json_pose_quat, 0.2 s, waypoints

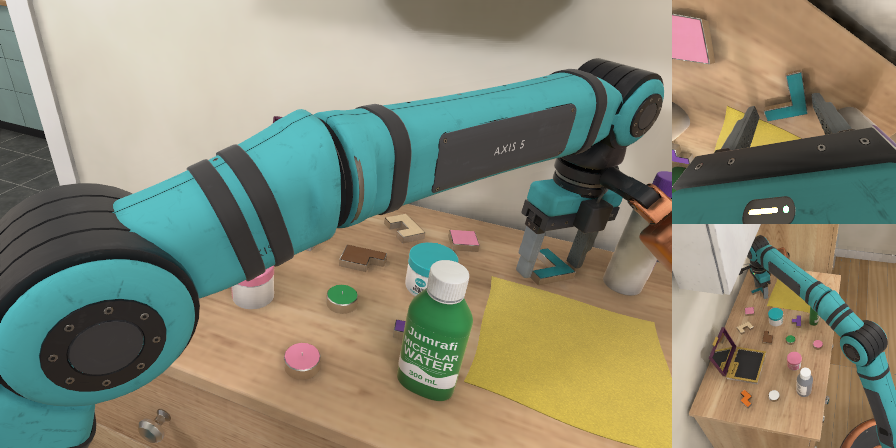R 682 -622 21, 0 0 -100, 54 -84 0, 75. Camera 92 -449 404, 82 18 -54, 25 -97 5
{"arm": {"position": [0.682, -0.622, 0.021], "rotation": [0.001, -0.960, -0.281, 0.000], "gripper": 0.075}}

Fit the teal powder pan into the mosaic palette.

{"arm": {"position": [0.681, -0.622, 0.019], "rotation": [0.000, -0.960, -0.281, 0.000]}}
